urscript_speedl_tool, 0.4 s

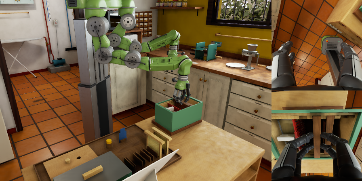R 284 570 1206, 0 100 0, 82 0 58, 15, tips 18 -14 146, 18 17 146, -18 16 146, -18 -15 146. L 289 469 1631, 0 100 0, -40 0 -92, 126, tips 18 74 147, 18 -74 147, -18 -74 147, -18 74 147. Base. Camera 725, -1 38 93, 100 1 0

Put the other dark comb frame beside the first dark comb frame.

speedl(in_tool([0.001, 0.000, 0.011, 0.00, 0.00, -0.01]), a=5) # right
rq_move(254) # right
set_thumb([0.000, 0.000, 0.000]) # right
set_index([0.000, 0.000, 0.000]) # right
set_middle([0.000, 0.000, 0.000]) # right
set_ring([0.000, 0.000, 0.000]) # right
speedl(in_tool([0.000, 0.000, 0.000, 0.00, 0.00, 0.00]), a=5) # left
rq_move(0) # left
set_thumb([0.000, 0.000, 0.000]) # left
set_index([0.000, 0.000, 0.000]) # left
set_middle([0.000, 0.000, 0.000]) # left
set_ring([0.000, 0.000, 0.000]) # left
set_base([0.000, 0.000, 0.000])
